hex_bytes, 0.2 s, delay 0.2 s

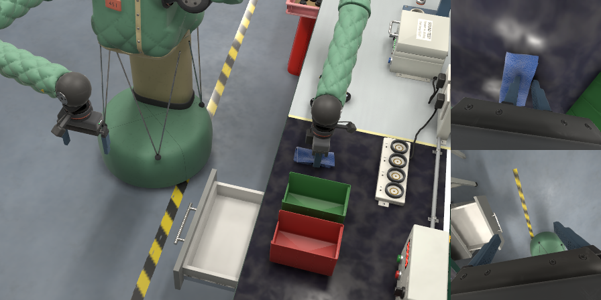R -367 1243 1117, 0 100 0, -96 0 27, 110. L 303 1404 1208, -1 100 -3, -14 -3 -99, 25. Camera 2172, 1 75 66, 100 -1 0

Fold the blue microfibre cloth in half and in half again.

8008018008008008000007F980080D7F1802802D3F
